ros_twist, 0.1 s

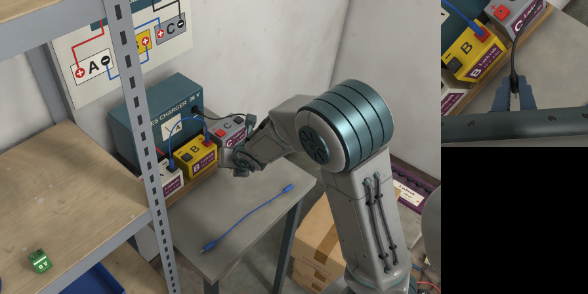R 543 -41 111, 57 -16 -80, -51 -84 -19, 12. Base. Camera -16 404 907, 56 -41 -72, -59 -81 -1

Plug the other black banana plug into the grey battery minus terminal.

twist: {linear: {x: 0.058, y: -0.103, z: 0.042}, angular: {x: -0.20, y: -0.50, z: 0.26}}
gripper: {position: 0.000}
cmd_vel: {linear: {x: 0.000, y: 0.000}, angular: {z: 0.00}}
